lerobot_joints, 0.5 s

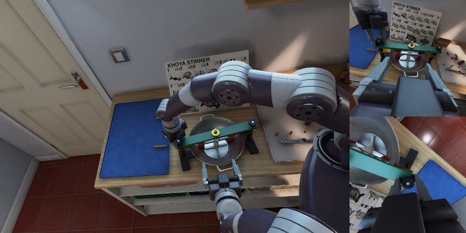R joints 5 58 18 59 0 45 -156, 570 -233 167, -1 0 -100, 48 88 0, 40. L joints -26 13 84 71 -50 -58 10, 381 -131 228, 29 -87 -40, -95 -32 0, 94. Torso joints 909. Base. Camera 339 147 937, 29 -52 -80, -95 -26 -18
{"right_j1.pos": 4.9, "right_j2.pos": 57.9, "right_j3.pos": 18.3, "right_j4.pos": 59.4, "right_j5.pos": -0.1, "right_j6.pos": 44.5, "right_j7.pos": -155.9, "right_grip.pos": 43, "left_j1.pos": -26.2, "left_j2.pos": 12.9, "left_j3.pos": 83.9, "left_j4.pos": 70.5, "left_j5.pos": -50.1, "left_j6.pos": -58.1, "left_j7.pos": 10.4, "left_grip.pos": 100, "t1.pos": 909.2, "forward.pos": 0.0, "left.pos": 0.0, "turn_left.pos": 0.0}

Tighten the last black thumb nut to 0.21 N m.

{"right_j1.pos": 4.8, "right_j2.pos": 57.8, "right_j3.pos": 18.4, "right_j4.pos": 59.6, "right_j5.pos": -0.4, "right_j6.pos": 44.2, "right_j7.pos": -160.5, "right_grip.pos": 35, "left_j1.pos": -26.2, "left_j2.pos": 12.9, "left_j3.pos": 83.8, "left_j4.pos": 70.5, "left_j5.pos": -50.1, "left_j6.pos": -58.1, "left_j7.pos": 10.4, "left_grip.pos": 100, "t1.pos": 909.2, "forward.pos": 0.1, "left.pos": 0.0, "turn_left.pos": 0.0}
